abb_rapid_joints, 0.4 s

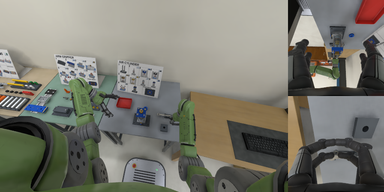R joints -1 -3 16 91 134 130 41, 450 -190 56, 0 1 -100, -5 100 1, 0, tips 18 -5 129, 18 4 130, -18 12 131, -18 -12 131. L joints 34 -10 72 37 143 165 -96, 449 280 202, 0 -64 -76, 100 0 0, 126, tips 18 74 147, 18 -74 147, -18 -74 147, -18 74 147. Torso joints 830. Base. Camera 106 11 847, 58 8 -81, 14 -99 0
T_ROB_R: MoveAbsJ [-0.7,-2.8,15.5,90.7,133.6,130.0,40.7], vmax, fine, tool0;
T_ROB_R: g_MoveTo 0.0;
T_ROB_R: Set_thumb [18.4,-5.2,129.4];
T_ROB_R: Set_index [18.4,4.1,129.6];
T_ROB_R: Set_middle [-18.4,11.5,130.8];
T_ROB_R: Set_ring [-18.4,-11.9,130.8];
T_ROB_L: MoveAbsJ [33.6,-10.5,72.2,37.3,142.6,164.6,-96.1], vmax, fine, tool0;
T_ROB_L: g_MoveTo 126.1;
T_ROB_L: Set_thumb [18.4,74.0,146.6];
T_ROB_L: Set_index [18.4,-74.1,146.5];
T_ROB_L: Set_middle [-18.4,-74.1,146.5];
T_ROB_L: Set_ring [-18.4,74.1,146.5];
Set_torso [830.2];
Set_base [0.0,0.0,0.0];

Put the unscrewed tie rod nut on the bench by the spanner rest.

T_ROB_R: MoveAbsJ [0.2,-0.3,9.6,86.3,140.5,117.7,50.1], vmax, fine, tool0;
T_ROB_R: Set_thumb [18.4,13.1,113.9];
T_ROB_R: Set_index [18.4,-23.9,103.6];
T_ROB_R: Set_middle [-18.4,-18.9,105.4];
T_ROB_R: Set_ring [-18.4,18.6,105.3];
